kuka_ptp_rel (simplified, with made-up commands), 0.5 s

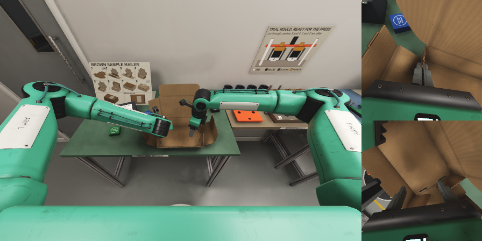R joints 86 31 -98 107 82 -76 10, 541 -72 94, 4 8 -100, 92 -39 1, 79. L joints 89 27 -117 114 36 -79 115, 590 112 55, 64 14 -76, 20 -98 0, 3. Torso joints 687. Base. Head 0 48. Camera 134 0 616, 67 0 -74, 0 -100 0

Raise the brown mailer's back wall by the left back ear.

R: PTP_REL {A1 2.45, A2 2.92, A3 0.05, A4 0.05, A5 4.52, A6 -5.16, A7 -21.31}
R: GRIP(105.7)
L: GRIP(3.7)
